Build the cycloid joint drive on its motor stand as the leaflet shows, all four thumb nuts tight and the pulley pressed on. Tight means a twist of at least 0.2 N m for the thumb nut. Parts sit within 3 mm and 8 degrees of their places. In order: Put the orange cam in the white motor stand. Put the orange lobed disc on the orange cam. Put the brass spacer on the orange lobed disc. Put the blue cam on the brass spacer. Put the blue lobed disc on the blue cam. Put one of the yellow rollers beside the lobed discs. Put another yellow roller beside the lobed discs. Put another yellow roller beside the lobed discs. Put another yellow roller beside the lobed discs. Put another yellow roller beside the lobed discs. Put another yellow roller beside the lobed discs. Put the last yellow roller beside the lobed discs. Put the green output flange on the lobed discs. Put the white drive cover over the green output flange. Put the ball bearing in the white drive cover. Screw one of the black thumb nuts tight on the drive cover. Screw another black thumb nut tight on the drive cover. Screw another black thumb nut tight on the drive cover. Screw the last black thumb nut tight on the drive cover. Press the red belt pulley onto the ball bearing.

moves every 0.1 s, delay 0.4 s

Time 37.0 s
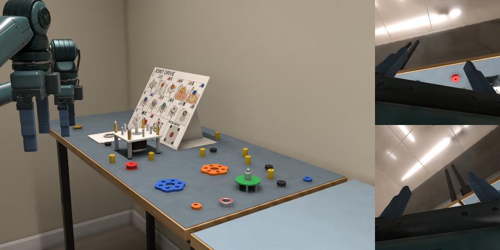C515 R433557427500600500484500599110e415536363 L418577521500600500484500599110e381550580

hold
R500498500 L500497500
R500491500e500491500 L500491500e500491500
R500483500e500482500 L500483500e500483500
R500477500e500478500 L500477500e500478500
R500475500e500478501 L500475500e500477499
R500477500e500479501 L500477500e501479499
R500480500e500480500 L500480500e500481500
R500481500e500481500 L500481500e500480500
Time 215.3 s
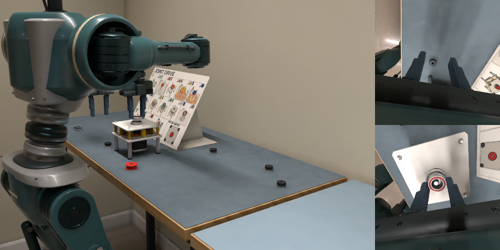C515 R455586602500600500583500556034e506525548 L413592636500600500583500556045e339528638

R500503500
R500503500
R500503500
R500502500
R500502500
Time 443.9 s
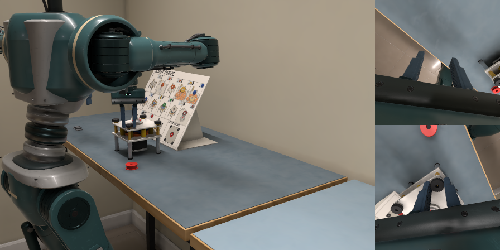C515 R451590584500600501400500496025e512525543 L397581640500600500590500456050e323520626

R498500499500545500500
R498500500500546500500
R498501500500546500500
R498501500500546501500
R498501500500545501500
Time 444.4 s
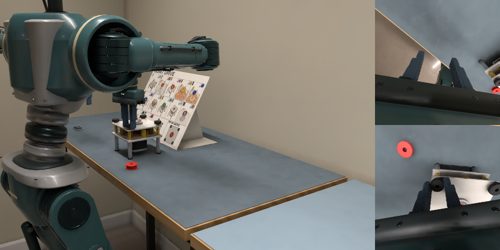C515 R451591584501600500432501574025e513527542 L397581640500600500590500456050e323520626

R497500500500545500500
R497500501500545500500
R497500501500546501500
R498500501501546501500
R498500501501545500500
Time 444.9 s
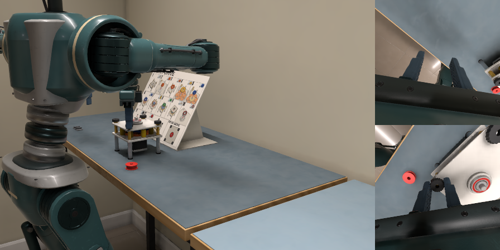C515 R451591583500600499513501599025e513529542 L397581640500600500590500456050e323520626

R498500502500545500500
R498500502500546500500
R498500502501546500500
R498500502501545500500
R499500502501545500500
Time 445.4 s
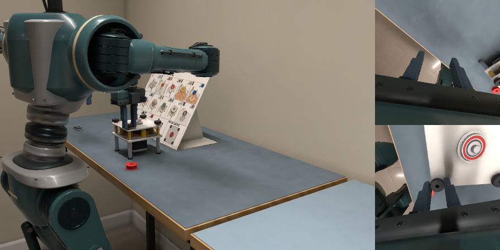C515 R450591583500600499584500555025e513531542 L397581640500600500590500456050e323520626

R499500502501546500500
R499500502501546500500
R499499502501545500500
R499499502500545500500
R500499502500546500500
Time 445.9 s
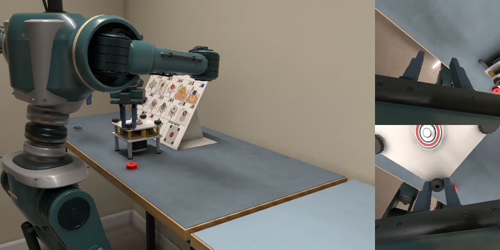C515 R450591583500600499596500471025e512534541 L397581640500600500590500456050e323520626

R500500502501546500500
R500500501501546500500
R500500501500545500500
R500500501500531500500
R500500501500513500500
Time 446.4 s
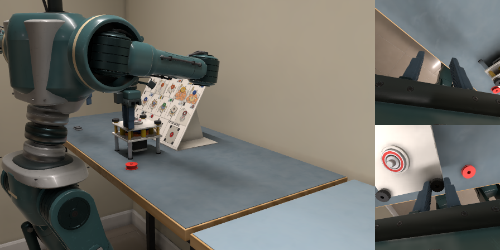C515 R450591584499600499540500408025e512538541 L396581640500600500590500456050e323520626

hold
hold
R500500501500500500510
hold
R500500500
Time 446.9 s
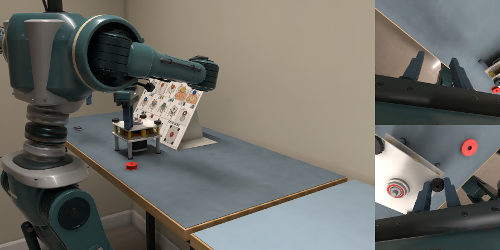C515 R450591584499600500487500401025e512541540 L396581640500600500590500456050e323520626

hold
hold
hold
R500500500501493499500
R500500500501474499500
R500499500500458500500
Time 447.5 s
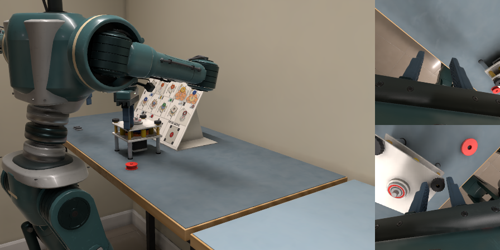C515 R450591584499600500486500401035e512541540 L397581640500600500590500456050e323520626

R500499500500451500500
R500500500500450500500
R500500500500450500500
R500500500500450500500
R499500500500450500500
